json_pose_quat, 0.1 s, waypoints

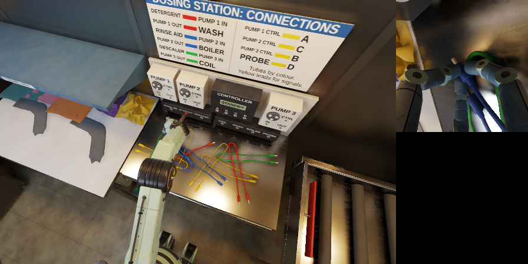R 667 274 922, 34 58 -74, -62 -46 -64, 10, tips 0 -11 144, 14 5 146, -13 5 146. Base. Camera 199 -141 1909, 44 20 -88, 38 -93 -2
{"arm": {"position": [0.667, 0.274, 0.922], "rotation": [0.357, -0.852, 0.380, -0.038], "gripper": 0.010, "thumb": [0.000, -0.011, 0.144], "index": [0.014, 0.005, 0.146], "middle": [-0.013, 0.005, 0.146]}, "base": [0.000, 0.000, 0.000]}

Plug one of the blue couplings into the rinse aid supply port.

{"arm": {"position": [0.666, 0.274, 0.937], "rotation": [0.356, -0.853, 0.379, -0.040], "gripper": 0.000, "thumb": [0.000, -0.012, 0.144], "index": [0.009, 0.005, 0.144], "middle": [-0.008, 0.004, 0.144]}}
